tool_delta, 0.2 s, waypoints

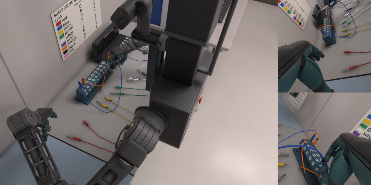R -104 982 1052, -35 93 -12, -89 -37 -28, 2, tips 17 34 106, 19 57 108, 7 45 62, -10 43 55. L -350 922 589, 0 100 0, -10 0 -100, 96, tips 15 12 123, 21 -106 124, 4 -106 125, -13 -107 122. Base. Camera 1148, 3 76 65, 100 -3 0

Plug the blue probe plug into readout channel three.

R467472486503509515498t501510495i502490493m500500501r500500500 L500500500500500500500 B500500500
